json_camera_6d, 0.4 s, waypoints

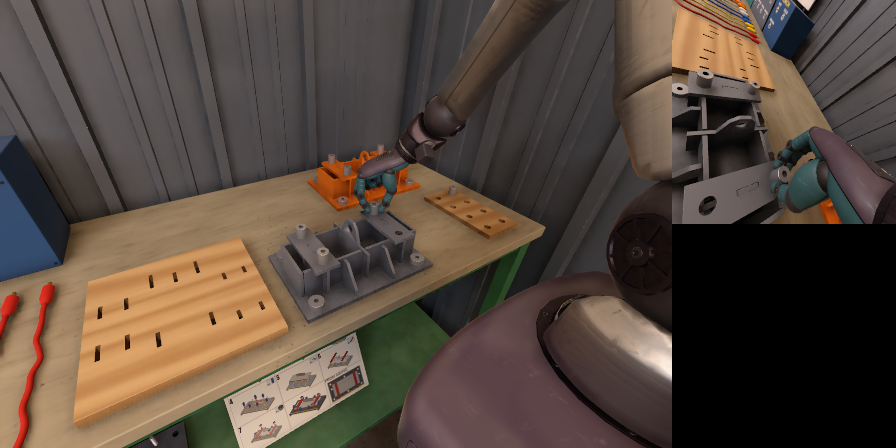R 82 -40 694, -2 82 57, -97 -16 19, 14, tips 15 28 124, 24 55 125, 6 57 125, -10 43 56, -22 41 51. Base. Camera 434, 1 -83 -56
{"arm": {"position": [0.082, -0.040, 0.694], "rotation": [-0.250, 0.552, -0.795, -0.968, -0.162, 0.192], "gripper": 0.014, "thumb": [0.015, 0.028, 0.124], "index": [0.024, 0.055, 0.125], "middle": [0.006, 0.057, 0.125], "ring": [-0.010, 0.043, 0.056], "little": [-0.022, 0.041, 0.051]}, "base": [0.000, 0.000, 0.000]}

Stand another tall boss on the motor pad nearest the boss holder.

{"arm": {"position": [0.083, -0.050, 0.687], "rotation": [-0.256, 0.557, -0.790, -0.966, -0.165, 0.196], "gripper": 0.024, "thumb": [0.015, 0.024, 0.124], "index": [0.024, 0.062, 0.125], "middle": [0.006, 0.063, 0.125], "ring": [-0.010, 0.043, 0.056], "little": [-0.022, 0.041, 0.051]}, "base": [0.000, 0.000, 0.000]}
